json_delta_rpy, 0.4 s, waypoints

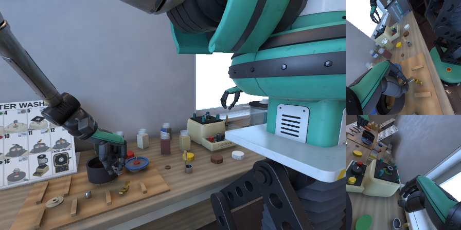R 539 -271 150, 12 24 -96, 42 87 26, 10, tips 15 35 124, 21 59 125, 4 60 125, -12 60 122, -27 62 109. L 271 365 74, -1 1 -100, -36 93 1, 3, tips 15 -34 125, 15 -60 126, 7 -44 65, -10 -42 58, -21 -41 52. Base. Camera -214 372 343, 90 -36 -24, -38 -92 -3

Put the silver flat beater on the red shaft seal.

{"right": {"position": {"x": 0.0, "y": 0.1, "z": 0.0}, "thumb": {"thumb_x": -0.1, "thumb_y": 0.0, "thumb_z": 0.0}, "index": {"index_x": 0.0, "index_y": 0.1, "index_z": -0.2}, "middle": {"middle_x": 0.0, "middle_y": -0.1, "middle_z": -0.3}, "ring": {"ring_x": 0.0, "ring_y": -0.1, "ring_z": 0.0}, "little": {"little_x": -0.1, "little_y": -0.1, "little_z": 0.0}}, "left": {"position": {"x": 48.1, "y": -40.5, "z": 0.1}, "rotation": {"roll": -0.3, "pitch": 0.0, "yaw": 27.9}, "grip": 0.00, "thumb": {"thumb_x": 2.0, "thumb_y": -9.0, "thumb_z": -3.0}, "index": {"index_x": 1.3, "index_y": 8.3, "index_z": -2.8}, "middle": {"middle_x": -0.1, "middle_y": 0.2, "middle_z": 0.3}, "ring": {"ring_x": 0.0, "ring_y": -0.6, "ring_z": -0.1}, "little": {"little_x": 0.4, "little_y": 0.0, "little_z": -0.1}}}
